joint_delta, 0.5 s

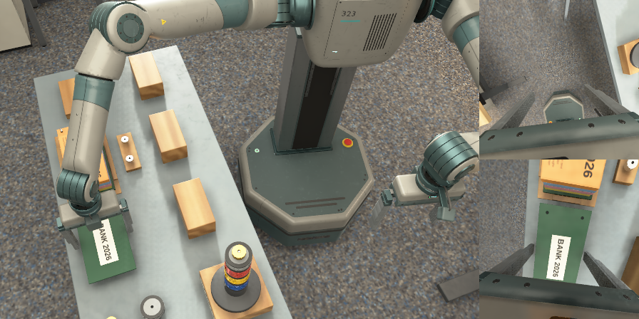R joints -49 122 -2 73 137 -50 -34, 514 -724 834, 0 0 -100, -23 97 0, 128. L joints 85 6 -62 79 79 -115 70, 639 -27 1026, 0 0 -100, 0 -100 0, 128. Torso joints 655. Base. Camera 1058 -482 1986, -54 10 -84, 12 99 4

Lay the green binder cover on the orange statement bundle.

R502499499502499502504479 B500500500
